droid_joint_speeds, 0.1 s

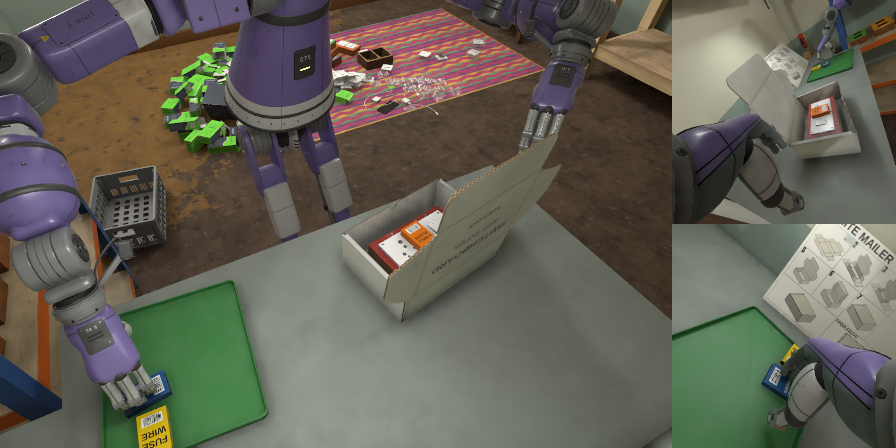R joints 28 84 -37 83 90 -32 -5, 408 -531 41, -10 0 -99, 99 0 -10, 53, tips 15 14 124, 21 81 125, 4 83 125, -13 84 122. L joints 52 59 -26 104 91 -72 -33, 466 237 191, 4 -9 -100, -50 86 -10, 70, tips 15 -4 124, 21 -90 125, 4 -89 125, -12 -89 121. Torso joints 499. Base. Camera 820 -409 677, -58 35 -74, 54 84 -3

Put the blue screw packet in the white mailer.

[-0.09, 0.02, -0.03, 0.03, 0.03, 0.11, 0.01, 0.44, 0.001, 0.012, 0.003, 0.000, -0.017, 0.002, 0.000, -0.010, 0.006, 0.000, 0.000, 0.000, 0.01, -0.01, -0.01, 0.00, -0.01, -0.01, 0.01, 0.27, 0.000, 0.000, 0.000, 0.000, 0.000, 0.000, 0.000, 0.000, 0.000, 0.000, 0.000, 0.000, 0.000, 0.000, 0.000, 0.00]
